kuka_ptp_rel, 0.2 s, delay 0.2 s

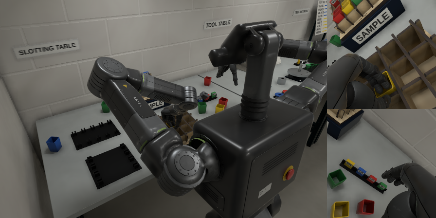R joints 7 112 14 120 95 -61 38, 425 -365 204, 0 0 -100, 100 0 0, 96, tips 15 -12 123, 21 106 124, 4 106 125, -13 107 122, -28 104 102. L joints 123 12 -111 123 68 -76 116, 395 -16 72, 0 0 -100, -100 0 0, 8, tips 15 -34 124, 23 -57 126, 6 -57 126, -10 -43 56, -22 -42 51. Torso joints 229. Base. Camera -223 430 634, 72 -45 -53, -54 -84 -1

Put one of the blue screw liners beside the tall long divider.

R: PTP_REL {A1 -0.11, A2 0.09, A3 0.07, A4 -0.01, A5 0.02, A6 0.06, A7 0.05}
L: PTP_REL {A1 1.64, A2 5.16, A3 0.16, A4 0.34, A5 1.97, A6 -1.00, A7 -2.68}
L: GRIP(9.8)
L: SET_thumb({thumb_x -0.1, thumb_y -1.6, thumb_z -0.7})
L: SET_ring({ring_x 0.0, ring_y 1.3, ring_z 5.2})
L: SET_little({little_x -0.7, little_y 0.8, little_z 3.9})
